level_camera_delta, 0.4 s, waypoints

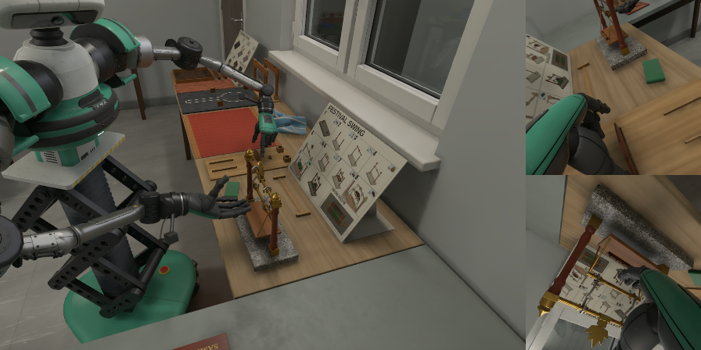R -58 510 638, 86 -42 29, 35 89 29, 96, tips 15 -25 116, 21 119 117, 4 119 118, -12 119 114, -28 113 96. L -12 628 1084, -26 96 -9, -32 0 95, 72, tips 15 12 123, 15 -106 124, 6 -44 75, -10 -40 66, -21 -39 59. Base. Camera 697, 1 58 82, 100 -1 0

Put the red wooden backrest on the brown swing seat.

R500500500t500500500m500500500l499503497 L500536500501500499499t500499500i500500500m500500500r500500500l500500500 B500500500
